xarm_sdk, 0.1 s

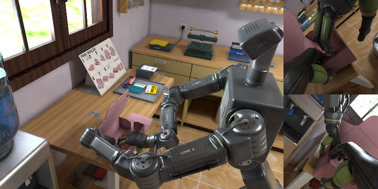R 461 120 892, 42 -8 -91, 91 -2 42, 66, tips 15 7 124, 21 89 125, 4 87 125, -12 88 121, -27 89 109. L 544 128 849, 0 -3 -100, 10 99 -3, 5, tips 14 -45 123, 20 -65 124, 4 -65 124, -13 -67 121, -27 -68 109. Base. Camera 219 821 1644, 22 -83 -52, -96 -29 5
right.set_servo_cartesian([460.8, 119.9, 892.0, 155.1, 3.6, 87.3])
right.set_gripper_position(583)
right.move_thumb(15.1, 7.3, 124.4)
right.move_index(20.6, 89.4, 124.9)
right.move_middle(4.0, 86.9, 125.4)
right.move_ring(-12.4, 87.8, 121.5)
right.move_little(-27.3, 89.4, 109.1)
left.set_servo_cartesian([544.0, 128.0, 848.8, -178.0, 0.4, 174.1])
left.set_gripper_position(46)
left.move_thumb(14.4, -44.6, 122.5)
left.move_index(20.5, -64.5, 124.4)
left.move_middle(3.9, -65.1, 123.8)
left.move_ring(-12.6, -66.7, 120.7)
left.move_little(-26.9, -67.7, 109.2)
base.move(0.0, 0.0, 0.0)

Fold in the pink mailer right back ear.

right.set_servo_cartesian([460.6, 118.3, 883.0, 155.8, 3.9, 87.2])
right.set_gripper_position(569)
right.move_thumb(15.2, 7.2, 124.3)
right.move_index(20.9, 86.4, 125.2)
right.move_middle(4.1, 86.5, 125.5)
right.move_ring(-12.4, 87.7, 121.5)
right.move_little(-27.4, 88.9, 108.7)
left.set_servo_cartesian([543.7, 127.8, 851.1, -178.1, 0.3, 174.0])
left.set_gripper_position(0)
left.move_thumb(15.7, -52.9, 119.4)
left.move_index(20.3, -57.8, 122.4)
left.move_middle(4.1, -59.2, 120.9)
left.move_ring(-12.6, -67.1, 121.1)
left.move_little(-27.0, -67.5, 109.2)
base.move(-0.2, -0.1, 0.0)
